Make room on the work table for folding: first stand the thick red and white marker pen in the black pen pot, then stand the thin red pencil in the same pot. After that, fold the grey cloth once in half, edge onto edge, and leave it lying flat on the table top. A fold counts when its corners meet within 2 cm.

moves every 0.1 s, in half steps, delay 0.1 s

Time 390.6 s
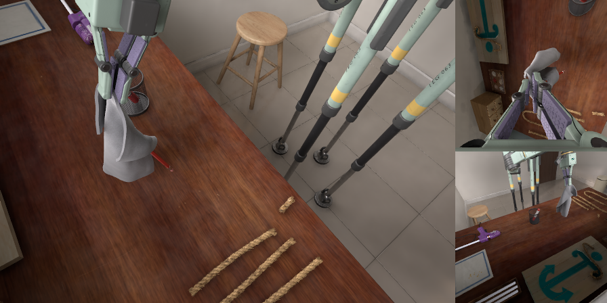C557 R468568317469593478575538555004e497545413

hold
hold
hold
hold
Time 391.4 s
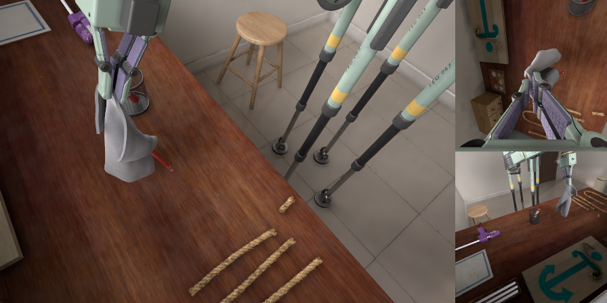C557 R468568317469593478575538555004e497545413

hold
hold
hold
hold
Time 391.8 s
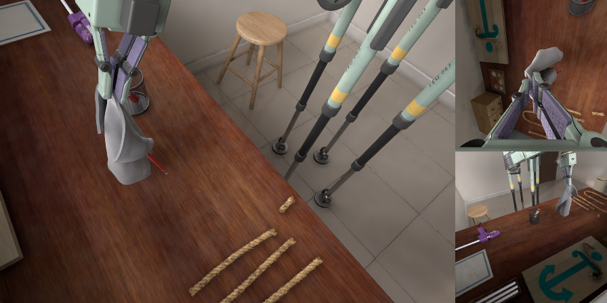C557 R468568317469593478575538555004e497545413

hold
hold
hold
hold
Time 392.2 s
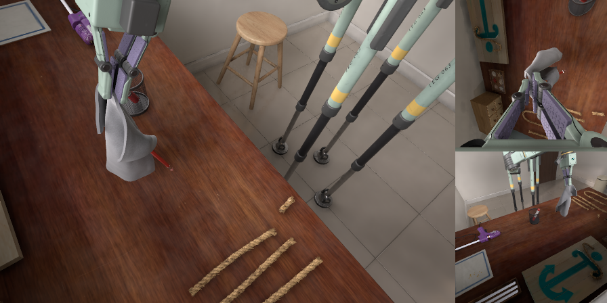C557 R468568317469593478575538555004e497545413

hold
hold
hold
hold
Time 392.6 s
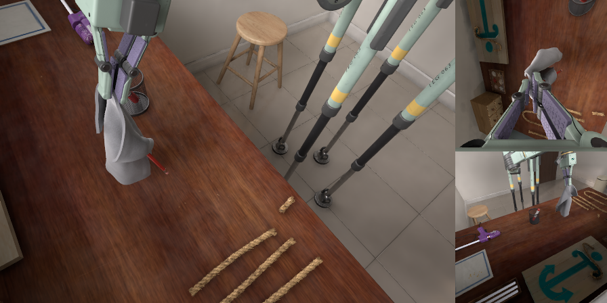C557 R468568317469593478575538555004e497545413

hold
hold
hold
hold
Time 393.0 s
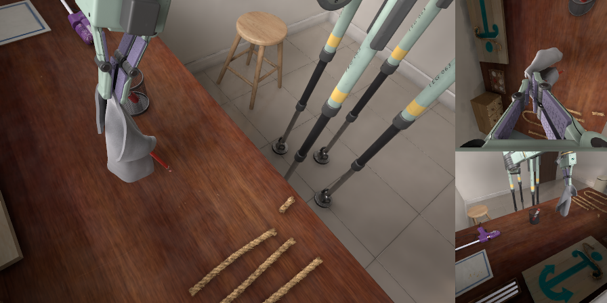C557 R468568317469593478575538555004e497545413

hold
hold
hold
hold
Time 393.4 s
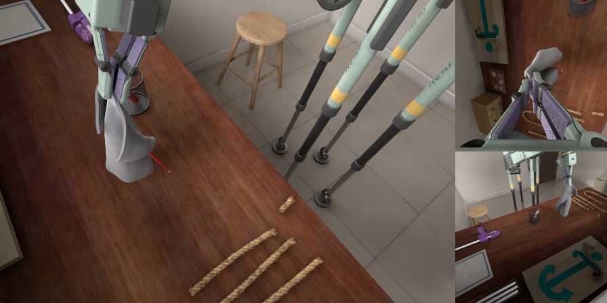C557 R468568317469593478575538555004e497545413

hold
hold
hold
hold
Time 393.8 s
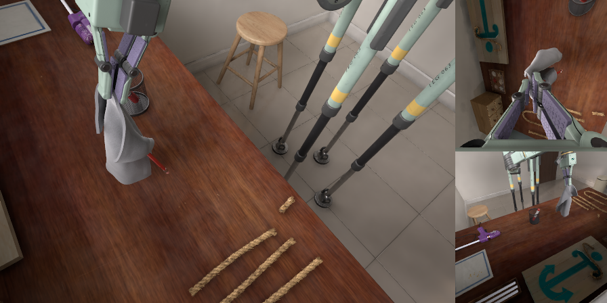C557 R468568317469593478575538555004e497545413

hold
hold
hold
hold
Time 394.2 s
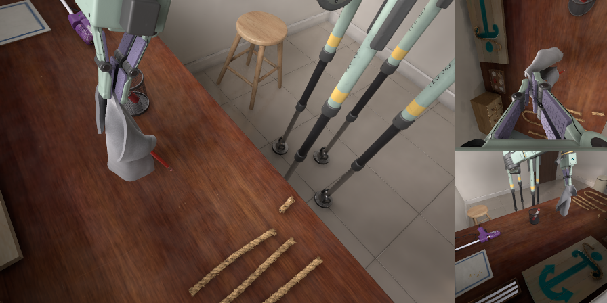C557 R468568317469593478575538555004e497545413

hold
hold
hold
hold
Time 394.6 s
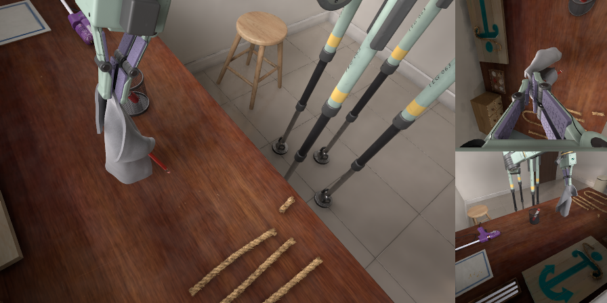C557 R468568317469593478575538555004e497545413

hold
hold
hold
hold
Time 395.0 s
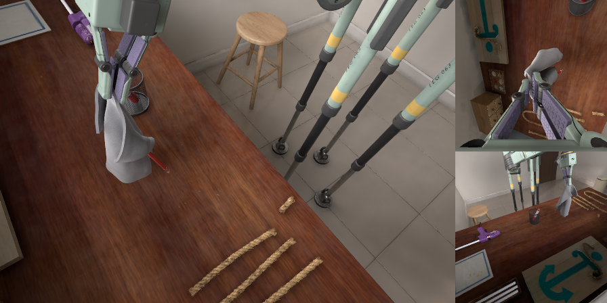C557 R468568317469593478575538555004e497545413

hold
hold
hold
hold
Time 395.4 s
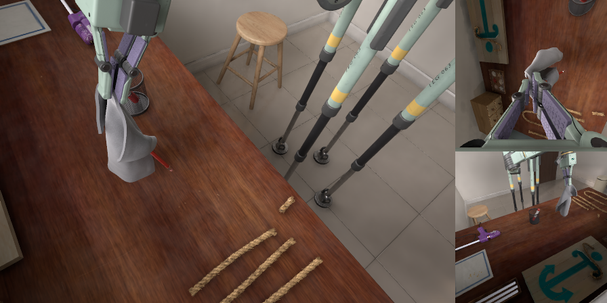C557 R468568317469593478575538555004e497545413

hold
hold
hold
hold
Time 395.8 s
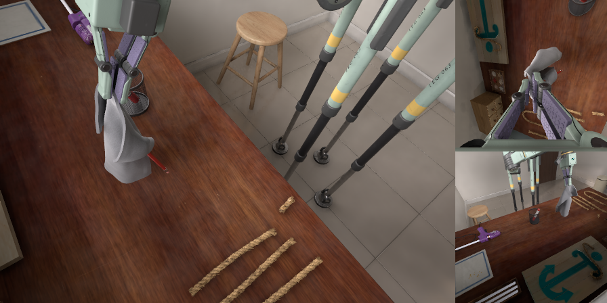C557 R468568317469593478575538555004e497545413

hold
hold
hold
hold
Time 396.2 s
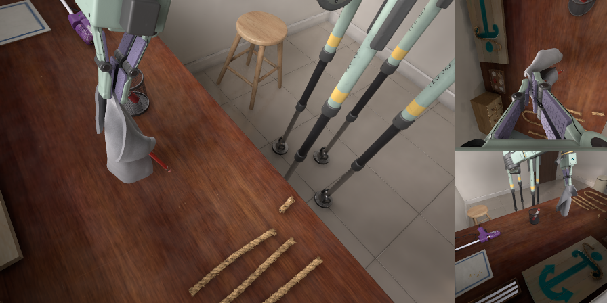C557 R468568317469593478575538555004e497545413

hold
hold
hold
hold
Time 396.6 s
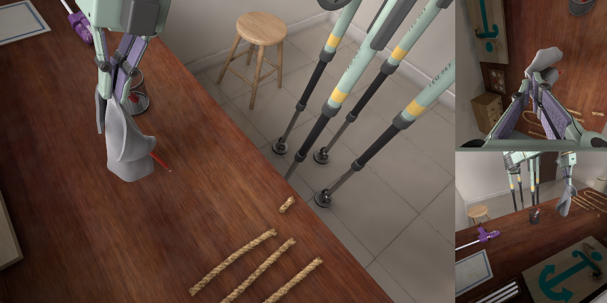C557 R468568317469593478575538555004e497545413

hold
hold
R500500490
R497500479498500502500
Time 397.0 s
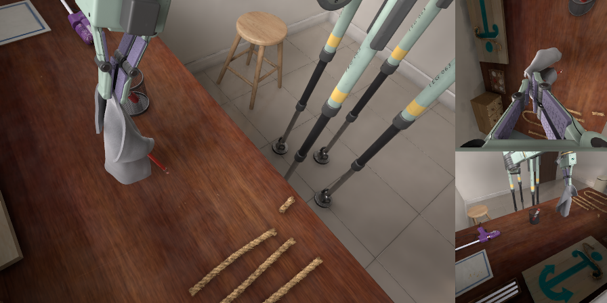C557 R468568316469593478575538554004e497545412

R496500471497500504500
R497498465497500504500
R499498465495500505500
R502502472495500505500
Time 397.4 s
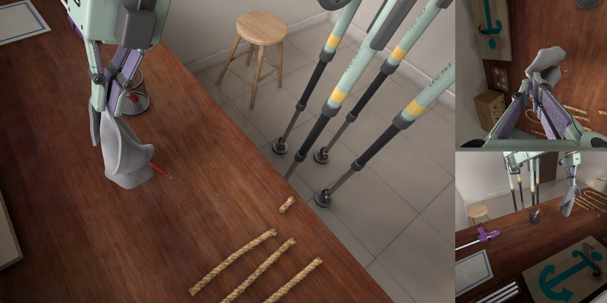C557 R467568309467591476574541554004e499545407

R506514485
R509526493
R510534500
R508538501
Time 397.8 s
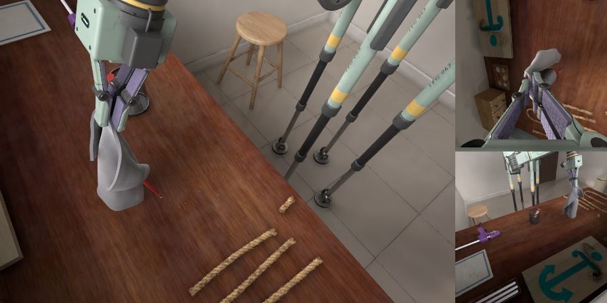C557 R469572307466591475573542553004e498547407

R507536505
R506534513
R507530521
R508530526
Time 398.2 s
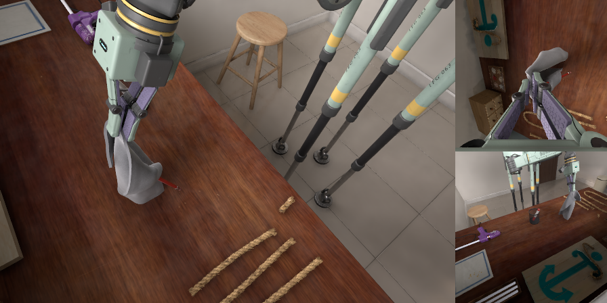C557 R471580309466590475573543553004e495550411

R507530531
R507528533
R507526533
R509528534
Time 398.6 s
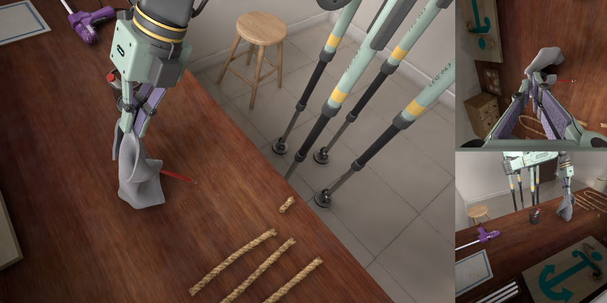C557 R472586316466590475573543553004e492553420

R507528531
R508528530
R510528526
R512528524
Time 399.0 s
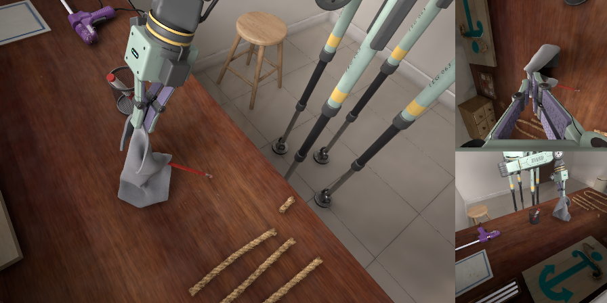C557 R474592323466590474573543553004e490555427

R513530522
R515530521
R517530521
R519528521
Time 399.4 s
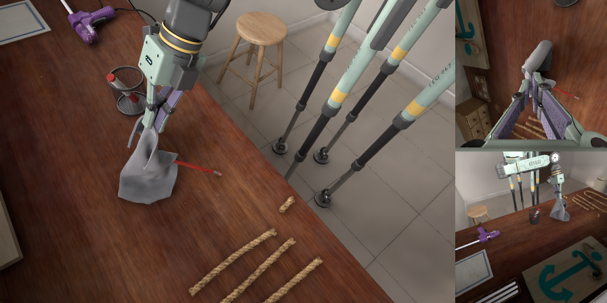C557 R477599328466590475573543553004e489558432

R519528519
R520528517
R521528520
R521528521
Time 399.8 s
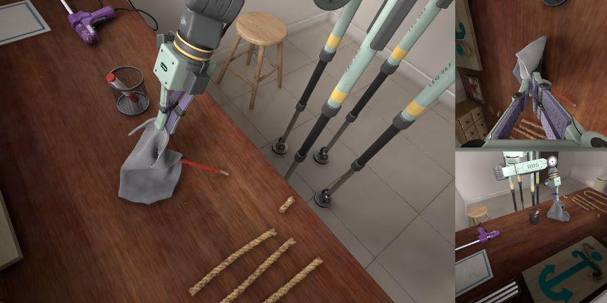C557 R482605332466590475573543553004e489561436

R521528520
R522530518
R522528518
R522528518
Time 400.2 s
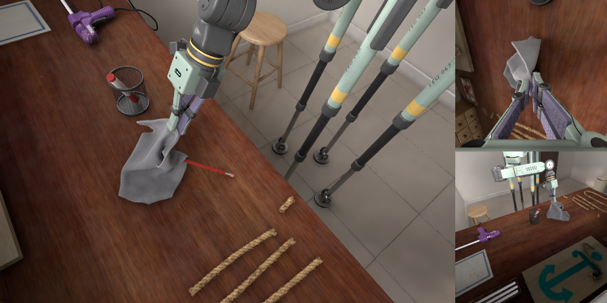C557 R486611336466590475573543553004e488563439

R522526518
R523526520
R523526520
R524526518
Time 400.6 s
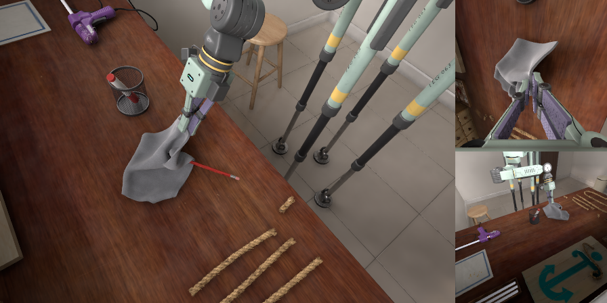C557 R491617340466590475573543553004e488566443

R524526518
R524526518
R526526518
R528524516
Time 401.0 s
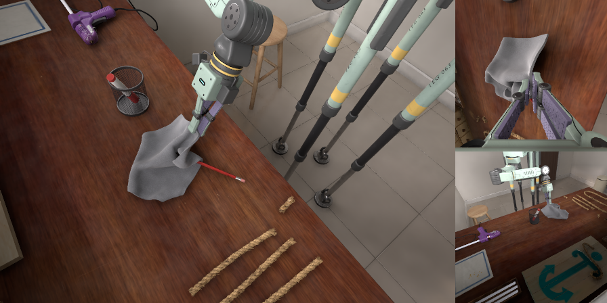C557 R497623344466591475573543553004e488568445

R526522516e497520506
R526524518e497550506
R524524516e498566502
R518520513e500564502
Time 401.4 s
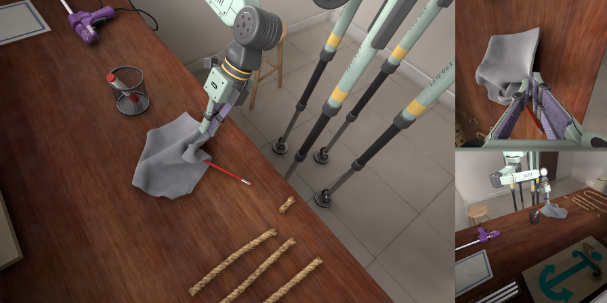C557 R502628348466591475573542553004e487577446

R515512508e502546498
R513512506
Re500516498
hold
